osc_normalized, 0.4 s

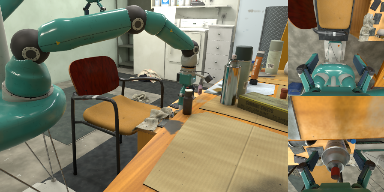R 556 -517 734, 0 0 -100, -100 0 0, 96. L 528 -9 1077, 0 0 -100, 0 -100 0, 96. Camera -329 -864 1087, 79 51 -33, 55 -84 1

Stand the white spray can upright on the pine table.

[-0.004, 0.000, -0.004, 0.001, 0.004, 0.000, -0.60, 0.000, 0.000, 0.000, 0.000, 0.000, 0.000, -1.00]
